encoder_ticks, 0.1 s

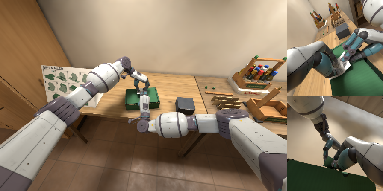R joints 75 31 -100 95 -59 -92 128, 770 -57 891, 96 0 -26, 26 -23 94, 0, tips 22 46 153, 25 62 154, 8 56 78. L joints 84 16 -61 62 88 -72 -56, 825 -59 885, -1 -1 -100, 0 100 -1, 25, tips 21 -35 154, 30 -80 154, 6 -81 154. Torso joints 488. Base. Head -6 45. Camera 193 -9 1455, 70 -7 -71, -10 -99 0
2903,2401,908,3132,1381,997,3503,0,22,46,153,25,62,154,8,56,78,3008,2225,1356,2751,3044,1231,1412,25,21,-35,154,30,-80,154,6,-81,154,488,0,0,2048,1981,2561

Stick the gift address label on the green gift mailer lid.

2903,2400,909,3130,1384,999,3504,0,24,56,151,26,58,153,8,56,78,2998,2220,1356,2736,3040,1241,1397,24,21,-35,154,30,-80,154,6,-81,154,488,0,0,2048,1980,2561
